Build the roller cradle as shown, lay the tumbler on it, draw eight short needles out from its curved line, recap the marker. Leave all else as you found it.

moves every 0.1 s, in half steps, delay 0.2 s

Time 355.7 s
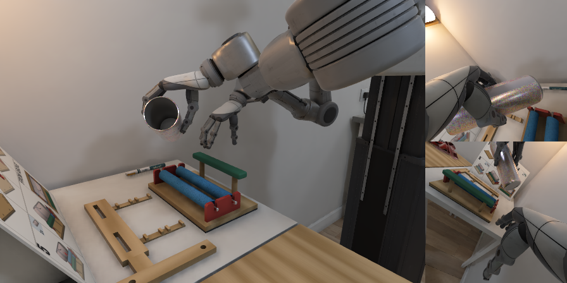C516 R509568474492599494418490443104t509490633i525612635m507613635r489613631e609548522 L474536415468595507594532493067t512490634i525406635m507406635r489407631e535491324

L518504494515482487500t503455489
L517504496515482487500t503455489
L517504496515480487500t503455489
L518504494515480487500t503455489e508516500
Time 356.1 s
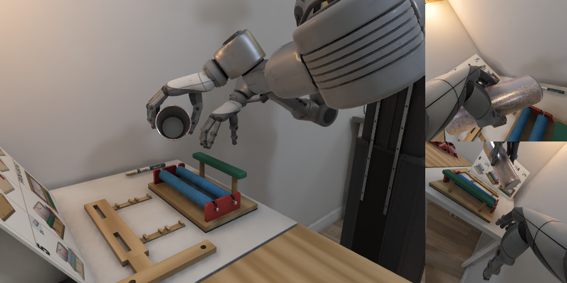C516 R509568474492599494418490443104t509490633i525612635m507613635r489613631e609548522 L477538414476596515597522511067t512490634i525406635m507406635r489407631e537496324

L516504494517480488500t503455489
L516506496517480488500t503456489
L516506496515482487500t503455489
L516512496515482487500t503455489
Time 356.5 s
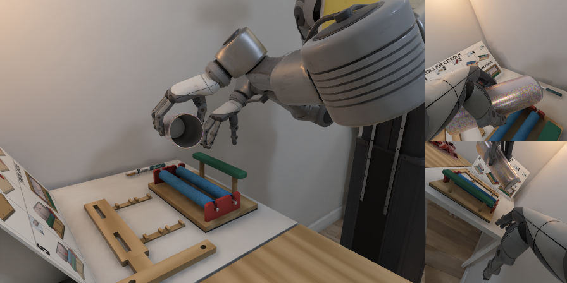C516 R509568474492599494418490443104t509490633i525612635m507613635r489613631e609549522 L481539414483596524596510528067t512490634i525406635m507406635r489407631e540501324

L514518495515480487500t503455489e516520502
L514524495515480487500t503456489
L514528495515482489500t503456489
L514530495517482490500t503456489
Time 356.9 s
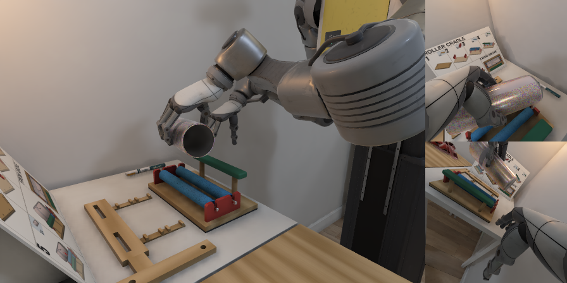C516 R509568474492599494418490443104t509490633i525612635m507613635r489613631e609548522 L484543413489594533591496542067t512490634i525406635m507406635r489407631e543506325

L514532495517480488500t503456489
L516532496515482487500t503456489e520526501
L513528497513484489500t503456489
L511522497512486493500t503456489
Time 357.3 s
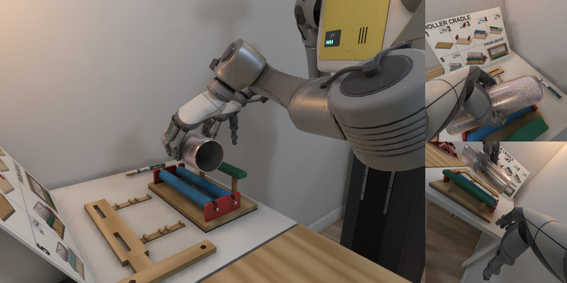C516 R509568474492599494418490443104t509490633i525612635m507613635r489613631e609548522 L487551413492590544583482553067t512490634i525406635m507406635r489407631e549513325

L509516498510490494500t503456489
L507508498505494497500t503456489i499524498
Lt503456489
L502498500t503456489
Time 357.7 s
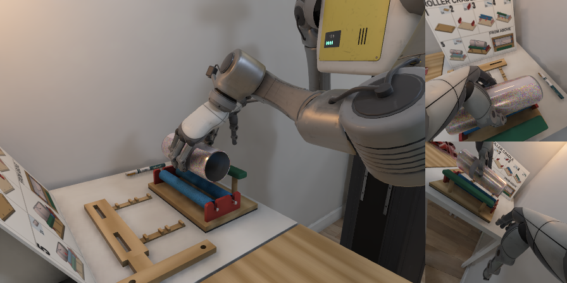C516 R509568474492599494418490443104t509490633i525612635m507613635r489613631e609548522 L488556412493586550576472558067t512490634i525406635m507406635r489407631e553517325

Lt503456489
Lt503456489
L502500499t503456489
L502504499t503456489
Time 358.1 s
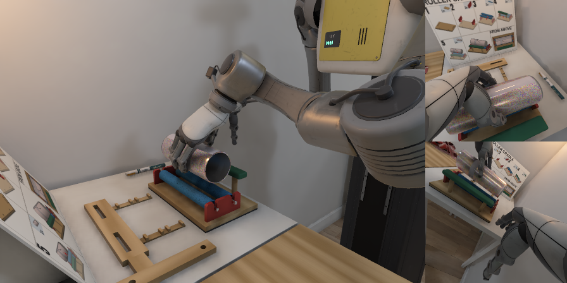C516 R509568474492599494418490443104t509490633i525612635m507613635r489613631e609548522 L488556412493586550576472559067t512490634i526406636m507406635r489406631e553518325

L502510500t503456489
L502516500498498500500t503456489
L502520499t503456489
L504520499t503456489e503504503
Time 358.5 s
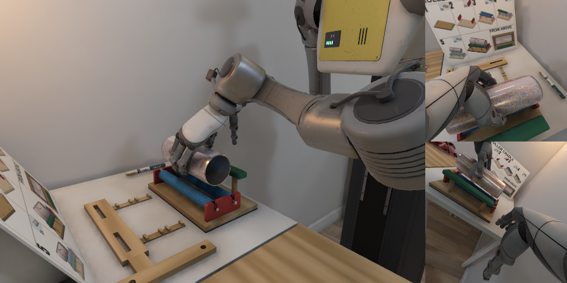C516 R509568474492599494418490443104t509490633i525612635m507613635r489613631e609548522 L488558412493586550576472559067t512490634i526406636m507406635r489406631e554519325

L504518499500498502500t503456489
L500512498t503456489
L500506498t503456489m499515497
Lt503456489
